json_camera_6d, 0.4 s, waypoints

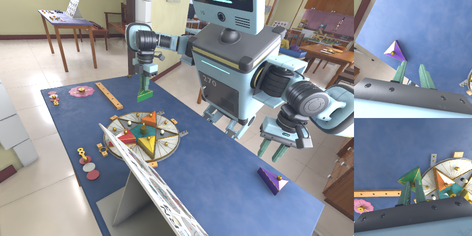R -154 -146 808, -14 80 59, 77 46 -43, 13. L 289 118 546, -14 80 58, -92 -32 21, 34. Base. Camera 495, 14 -80 -58
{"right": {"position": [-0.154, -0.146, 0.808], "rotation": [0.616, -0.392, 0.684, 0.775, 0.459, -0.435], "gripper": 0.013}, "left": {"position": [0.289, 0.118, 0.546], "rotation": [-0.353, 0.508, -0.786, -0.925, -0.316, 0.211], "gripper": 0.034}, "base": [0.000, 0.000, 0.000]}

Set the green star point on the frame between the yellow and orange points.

{"right": {"position": [-0.118, -0.104, 0.761], "rotation": [-0.002, -0.588, 0.809, 0.990, 0.112, 0.084], "gripper": 0.000}, "left": {"position": [0.347, 0.163, 0.549], "rotation": [-0.354, 0.512, -0.783, -0.926, -0.310, 0.216], "gripper": 0.034}, "base": [-0.001, 0.000, 0.000]}
